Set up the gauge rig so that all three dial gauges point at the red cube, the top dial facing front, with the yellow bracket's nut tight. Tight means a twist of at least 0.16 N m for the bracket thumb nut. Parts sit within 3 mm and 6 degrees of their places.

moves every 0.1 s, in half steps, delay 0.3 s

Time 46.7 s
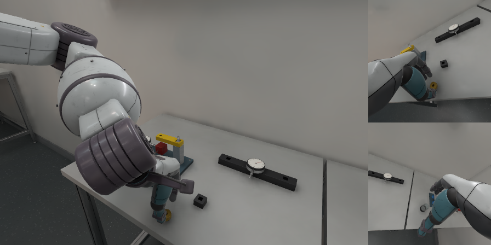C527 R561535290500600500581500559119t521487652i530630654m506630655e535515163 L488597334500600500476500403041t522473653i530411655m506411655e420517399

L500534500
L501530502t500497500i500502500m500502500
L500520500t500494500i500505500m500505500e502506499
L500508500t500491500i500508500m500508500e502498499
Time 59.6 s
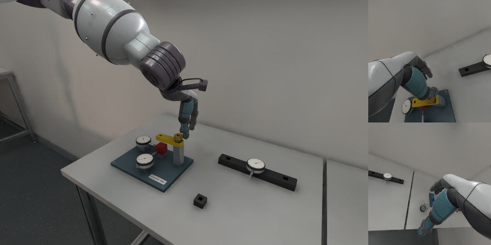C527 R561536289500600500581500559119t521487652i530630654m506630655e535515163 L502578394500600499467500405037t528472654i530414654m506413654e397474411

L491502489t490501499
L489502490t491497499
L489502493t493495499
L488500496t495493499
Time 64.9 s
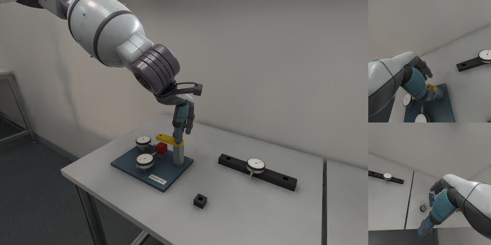C527 R561536289500600500581500559119t521487652i530630654m506630655e535515163 L498579388500600500467500406042t520476654i530414654m506413654e396474411

L490500511500490500500t499488498
L490500511500490500500t501488498e500496500
L491500513500490500500t503488499
L492500514501490502500t504488499
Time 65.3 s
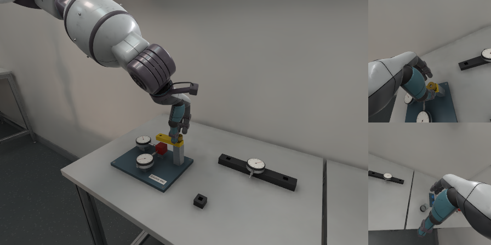C527 R561535289500600500581500559119t521487652i530630654m506630655e535515163 L495579389501600499470500405040t517474653i530414654m506413654e394475412

L495498515501488502500t505489499
L497500514500488500500t506490499
L499500513500488500500t507492499
L499500513502488499500t508493499
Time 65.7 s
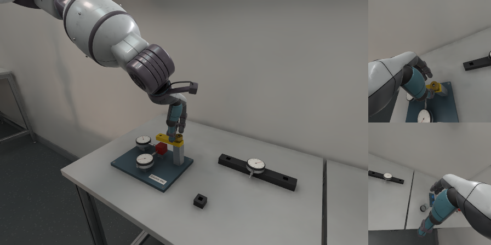C527 R561535289500600500581500559119t521487652i530630654m506630655e536515163 L493579390500600499477499403036t516471653i530414654m506413654e394475412

L499498513502488499500t508494499
L501498513500488500500t509496499
L503498512500486500500
L503500512500486500500t507500500
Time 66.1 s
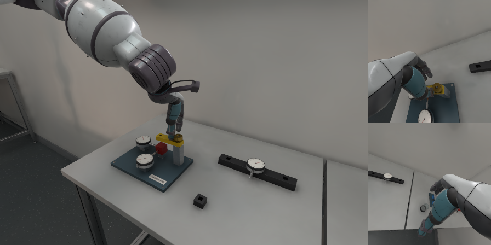C527 R560535290500600500581500559119t521487652i530630654m506630655e536515163 L491579393500600499485500401032t517466653i530414654m506413654e394475412

L505500511500488500500t507502500e511496495
L506500510500488500500t506504501
L511500510500486500500t505505501
L510504505501486502500t503507501
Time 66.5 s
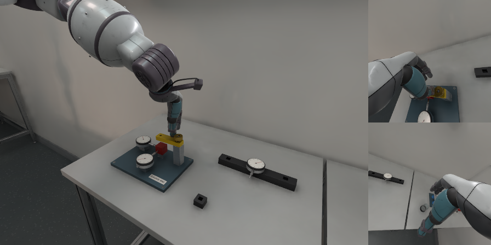C527 R560535290500600500581500559119t521487652i530630654m506630655e536515163 L491579395501600499493500400028t522463652i530414654m506413654e394476412

L512502504501486502500t502508502
L514502503500488500500t502508502
L513502499500488500500t502508502
L512502497502486499500t501509501
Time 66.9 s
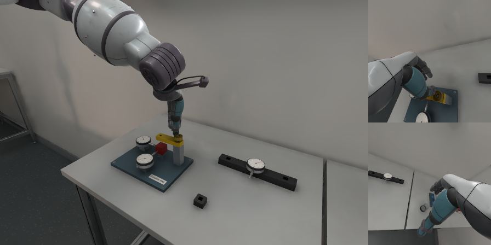C527 R560536289500600500581500559119t521487652i530630654m506630655e535515163 L492578397500600499502499400030t524464652i530414654m506413654e397476411

L512502493502486499500t501509501
L511502491501488502500t500509501
L510502489501488502500
L510502486500488500500t498509501
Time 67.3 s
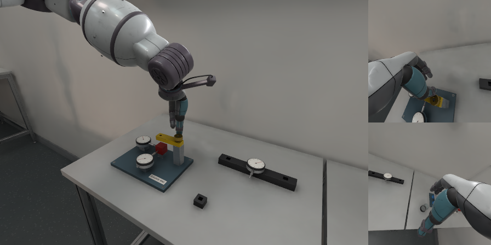C527 R561535290500600500581500559119t521487652i530630654m506630655e535515163 L494579398501600499512499401033t524467653i530414654m506413654e400477410

L508502486500488500500t497509501e525500491
L505502485500488500500t496509501
L502500485501488502500t495508501
L500500486501490502500t495506501
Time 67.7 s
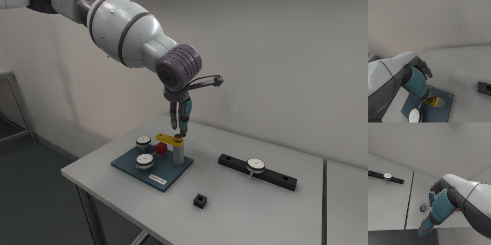C527 R561536290500600500581500559119t521487652i530630654m506630655e535515163 L497579397501600499521499402035t525469653i530414654m506413654e405478409

L499500487500490500500t495503500
L498500485500490500500t496500500
L497500488500490500500t496498499
L495500489500492500500t497497499
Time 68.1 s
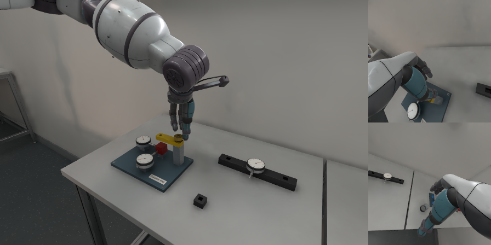C527 R561536289500600500581500559119t521487652i530630654m506630655e535515163 L498579394500600500529500404042t523476654i530414654m506413654e409478407

L494500490500492500500t498496499
L494500490500492500500t498496499
L492500491501490502500t498496499
L492500491499490503500t497496500
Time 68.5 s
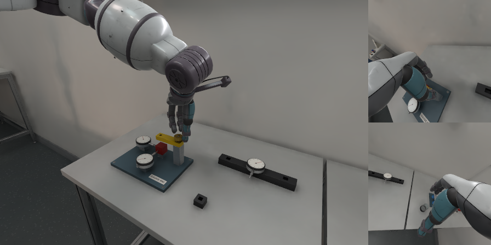C527 R561536289500600500581500559119t521487652i530630654m506630655e535515163 L497579392501600500536500407041t521475654i530414654m506413654e411479407

L489500490498494501500t497496500
L489500490500498500500t497496500
L489500490t497496499e500494500
L494500490500500500500t499497499i499502500m500502500
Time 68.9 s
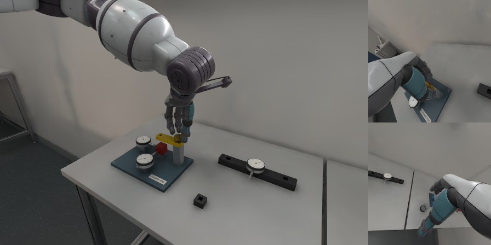C527 R561536289500600500581500559119t521487652i530630654m506630655e535515163 L496579389500600500542500409038t522473653i530414654m506413654e412480406

L498498489t500498499i499506500m500505500
L501498490i500509500m500508500
L504500491i500510500m500510500
Lt500501500i500505500m500506500
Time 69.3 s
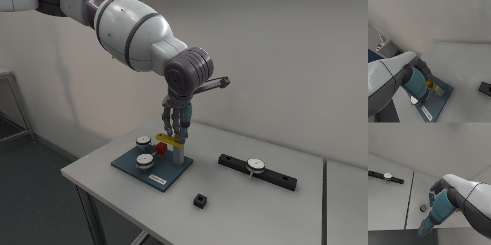C527 R561536289500600500581500559119t521487652i530630654m506630655e535515163 L494579387501600500544500410037t521471653i530415654m506414654e412480406

L502500499i500500499m500504501
Lt500499500i500503499m500499500
Lt501490499i500509498m500502499
Lt502479495i499516495m500505497
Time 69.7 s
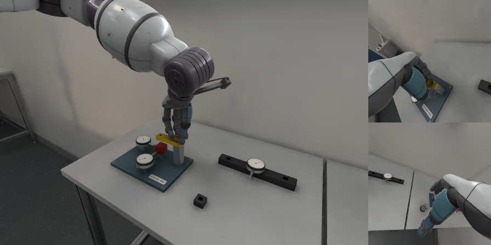C527 R561535290500600500581500559119t521487652i530630654m506630655e535515163 L494579386501600500544500410026t521470653i530422655m506424654e413480406

Lt503471491i499522492m500509496
L501500497500502500500
L501500497500512500500t503473491i500524492m500507498
L499500498500524500500i500524491
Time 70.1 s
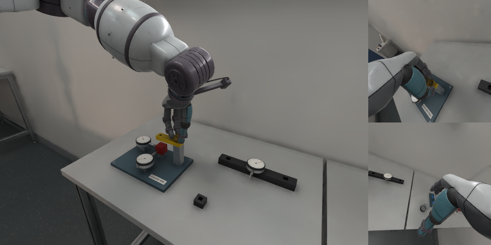C527 R561535290500600500581500559119t521487652i530630654m506630655e535515163 L494579386501600500544500410018t522464652i530424655m506427653e413480406

L499500498500534500500
L500500500500540500500e475482509
L502500499499544498500e469480510
L502500499499546498500e464484511
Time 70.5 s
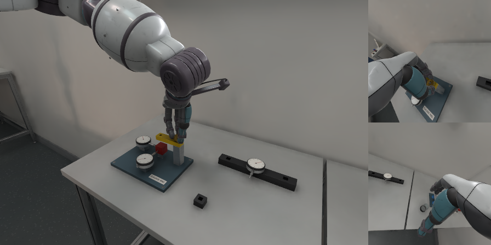C527 R561535290500600500581500559119t521487652i530630654m506630655e535515163 L494579386500600500533500406016t522463652i532424655m505430653e412479406

L502500499500546500500
L500500500500542500500
L502500499497530499500
L502500499497520499500t499473491i497525490m501502499
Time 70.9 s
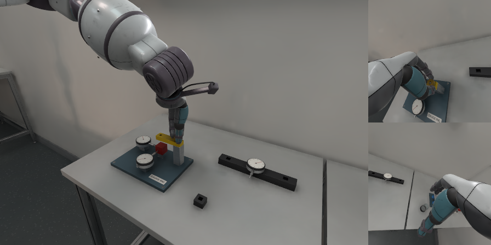C527 R561535290500600500581500559119t521487652i530630654m506630655e535515163 L494579386500600500502500400016t524463652i532424655m505431652e406476408

L501500497499516498500
L501500497500516500500
L502500499500516500500t498475491i500525491
L502500499500516500500e488492503
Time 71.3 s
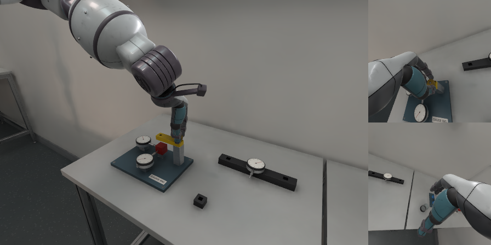C527 R561535290500600500581500559119t521487652i530630654m506630655e535515163 L494579386500600500483500402015t525463652i530423655m505432652e400475410

L502500499499516498500t497476492i499526490e487492501
L502500499500516500500
L502500499498516501500
L502500499498516501500t496477492m501502499
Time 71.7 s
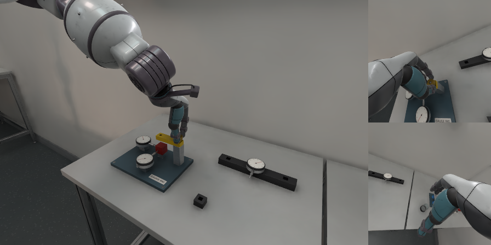C527 R560535290500600500581500559119t521487652i530630654m506630655e535515163 L494579386500600500472500404014t525462652i532423656m506432652e397474411

L502500499499516498500
L499500498499518498500
L499500498500530500500
L499500498500536500500t495476491m500505497e459510510
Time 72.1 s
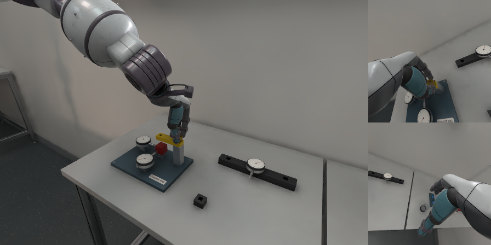C527 R561536290500600500581500559119t521487652i530630654m506630655e535515163 L495579386500600500462500408016t525462652i530424655m506429653e394474411

L499500498500530500500e458520512
L497500499497522499500e466520510
L500500500500496500500e503496498
Lt493476491i500526489m501505498
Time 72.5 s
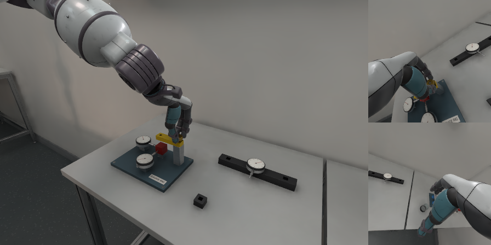C527 R561535290500600500581500559119t521487652i530630654m506630655e535515163 L495579386500600500444500417015t526462652i529424655m505429653e388474413

hold
L497500499i499524491
hold
Lt495481494i498518493m501505498
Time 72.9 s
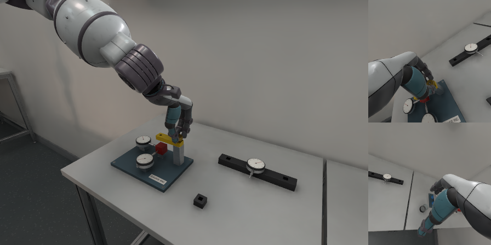C527 R561535290500600500581500559119t521487652i530630654m506630655e535514163 L495579386500600501444501417015t524463652i531425655m505429653e387475413

L497498499t498493499i500506498m500502500
Lt500501500i501500500m500499500
L497498499i501500500
Li500500499m500499499
Lt499501499i500500499
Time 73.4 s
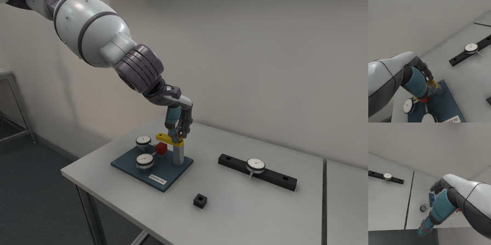C527 R561536290500600500581500559119t521487652i530630654m506630655e535514163 L495579386500600501444501417016t524463652i530425655m505428653e387475413

L500494500t499503500i500498499m500497500
L502472499500502500500t499507500i500493499m500490500
L509448499499504498500t499503501i499494500m500491501
L533444496493514497500t498504501i499494500m500492501e492472498
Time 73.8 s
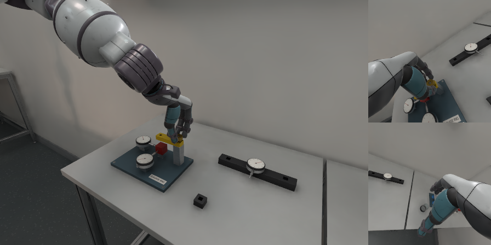C527 R561536290500600500581500559119t521487652i530630654m506630655e535514163 L495579386500600500444500417020t524465652i531422655m505427653e387475413

L557460493488526496500t498503501m501495501e503480498
L574488489486534492500t499507500i499495500m501493501e513498499
L579510490485534491500t499503500i499499500m500497500e522512498
L580520492485534491500t500504500i500496500m500496500
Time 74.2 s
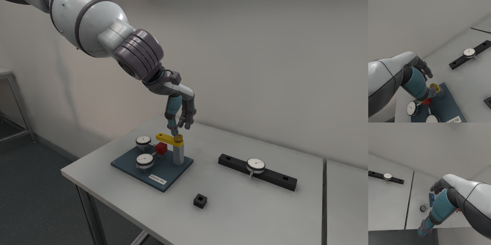C527 R561535290500600500581500559119t521487652i530630654m506630655e535514163 L498570385501600499440500420034t523470653i531415655m505417654e385471413

L578526493485536491500t500502500i500498500
L579530490485536491500t500505500i500494500m500495500
L579530490485534491500t500503500i500498500m500498500e549522491
L579530490485534491500t500505500i500496500m500496500e555520486
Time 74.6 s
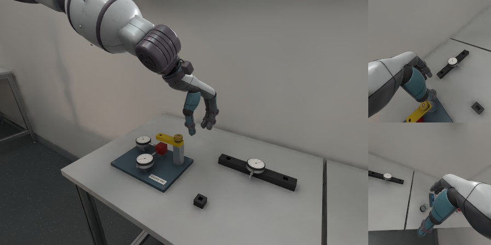C527 R561535290500600500581500559119t521487652i530630654m506630655e535515163 L514570383504599488422495437043t522475653i530412654m506411654e390472412

L579532490485534491500t500502500i500498500m500498500e559528484
L576528492486532490500t500505500i500495500m500495500
L572530495486530490500t500501500i500499500m500499500
L572532495486530490500t500504500i500496500m500496500e539608487
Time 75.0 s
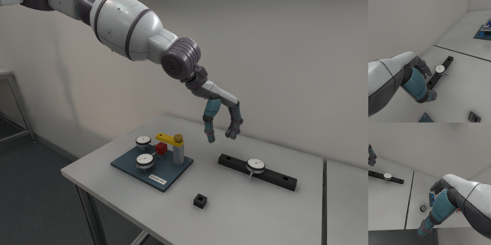C527 R561536290500600500581500559119t521487652i530630654m506630655e535515163 L530576380504597476409494460052t521480653i530407655m506407654e401476410

L575536491485532491500t500501500i500499500m500499500e546630476
L561542492487526491500t500504500i500496500m500496500e543614471
L543542494491516494500t500506500i500495500m500495500e533580474
L518538495495508496500t500504500i500495500m500495500e520548483
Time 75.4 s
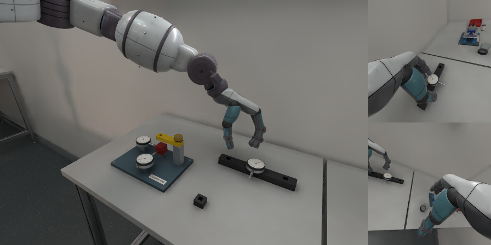C527 R561535289500600500581500559119t521487652i530630654m506630655e535515163 L546582377503594466402497483059t521483653i530403655m506403654e412491407

L505524497e507524493
L503504501t500499500e501506497
L497510499
hold
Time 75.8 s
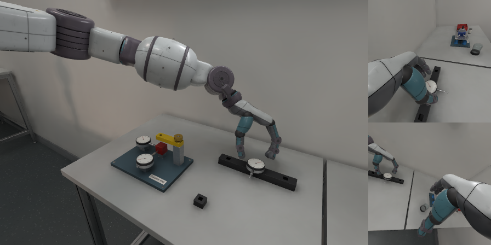C527 R561536290500600500581500559119t521487652i530630654m506630655e535515163 L555591376500591459400499498070t521488653i530398655m506398654e420509401

hold
hold
hold
L500502500
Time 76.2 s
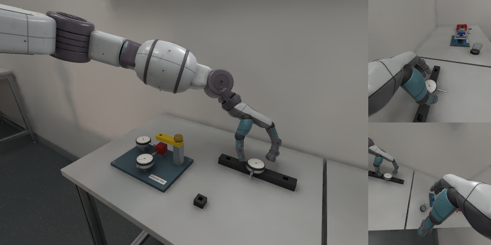C527 R561535290500600500581500559119t521487652i530630654m506630655e535515163 L555591376501591459400500497070t521487653i530397655m506397654e420510401

L501516502501498502500
L503530501t500499500i500501500
L502536499m500501500
L502530499t500498500i500502500
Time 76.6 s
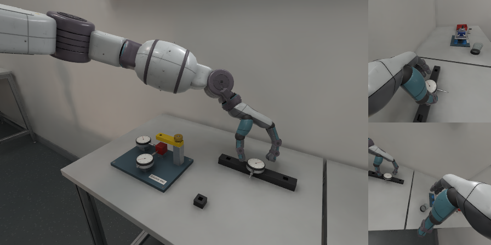C527 R561535289500600500581500559119t521487652i530630654m506630655e535515163 L556592376501591459400500497070t521487653i530397655m506397654e420510401

L500518500t500495500i500505500m500505500
L500506500t500492500i500508500m500508500
L500502500t500489500i500510500m500510500
Lt500489500i500510500m500511500
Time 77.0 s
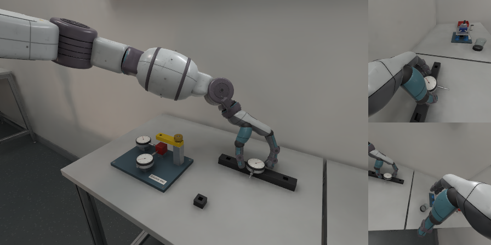C527 R561536290500600500581500559119t521487652i530630654m506630655e535515163 L556598376501591459400499497068t521486653i530399655m506398654e421514399

Li500499500m500505500
Lt500496499i500503499m500501499
L500498500t501484497i499511498m500504498
L500488500t502473493i499519496m501509497
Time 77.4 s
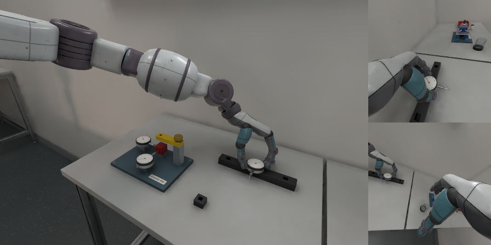C527 R561535289500600500581500559119t521487652i530630654m506630655e535515163 L556599376501591460400499496050t521478654i530407655m506407655e421515399

L498460501502500499500t502470493i499520496m501510498e493468511
L492432503505500497500t503469492i500522495m501513497e482444521
L473414505514500491500e458420534
L449418509522500486500e436406541
L437434509527500483500e429402538
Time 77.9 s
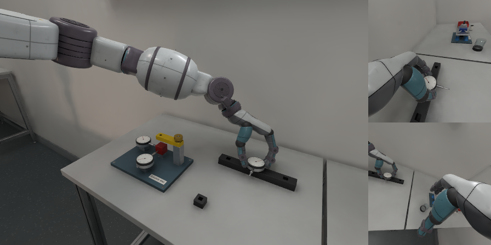C527 R561536290500600500581500559119t521487652i530630654m506630655e535515163 L556596376501592460400500497048t521476653i530408654m506407654e421512400

L434452508529500482500e434408527
L438470506527500483500e437434521
L445474506524502485500e428482522
L445480506524502485500e418534523
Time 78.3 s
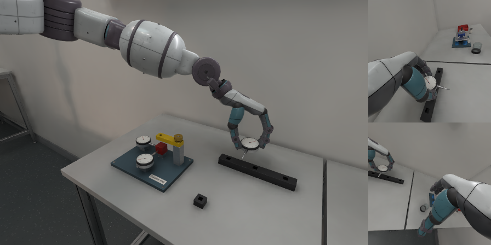C527 R561535290500600500581500559119t521487652i530630654m506630655e535515163 L548579378510596474401510497047t522476653i531409654m506408654e409493408

L440480510527500483500
L435472513530500481500
L429470512532500480500
L429472512534500479500
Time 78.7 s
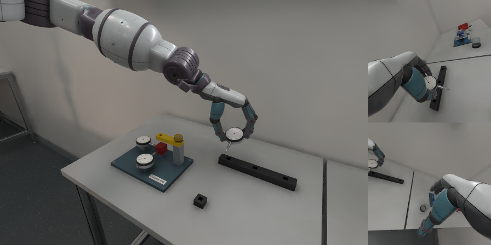C527 R561536289499600500581500559119t521487652i530630654m506630655e535515163 L536574380522597492402522500047t522476653i531409654m506408654e394489413

L431474511534500479500
L434476511534500479500
L432478512532500480500
L431478511532500480500e415522492
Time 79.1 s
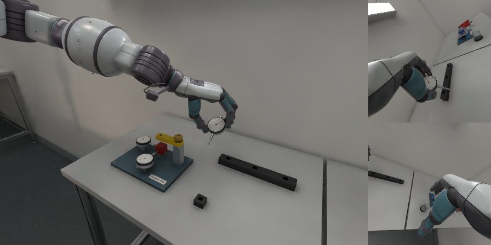C527 R561535290500600500581500559119t521487652i530630654m506630655e535515163 L522568384536592515407536506047t522476653i531409654m506408654e372499415

L431478511534500479500
L434478511534502479500
L433480514534500479500
L430480513534500479500t502470492i499520495m500511497
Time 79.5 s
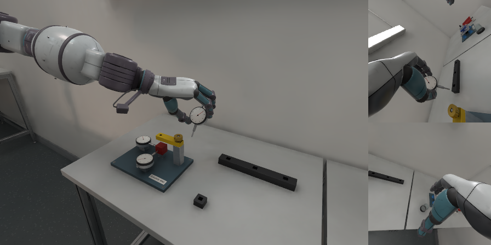C527 R561536290500600500581500559119t521487652i530630654m506630655e535515163 L508562387549579535413547516047t522476653i531409654m506408654e353506414

L430486513532500480500
L433496514532500480500
L436518515534500479500e445504480
L442540513532500482500
